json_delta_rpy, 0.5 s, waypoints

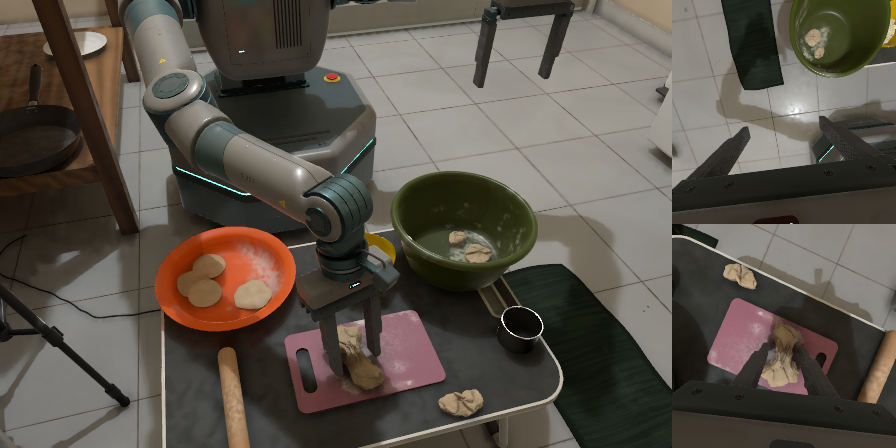R 844 -12 292, 21 6 -98, 26 -97 0, 56. L 470 408 513, 0 0 -100, 0 -100 0, 128. Camera 1256 -159 964, -71 20 -68, 27 96 1

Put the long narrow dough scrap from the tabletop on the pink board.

{"right": {"position": {"x": -0.5, "y": 0.1, "z": 37.2}, "rotation": {"roll": -0.1, "pitch": -0.4, "yaw": -0.2}}, "left": {"position": {"x": 29.4, "y": -17.2, "z": -6.5}, "rotation": {"roll": 0.1, "pitch": 0.0, "yaw": 0.0}, "grip": 0.69}}
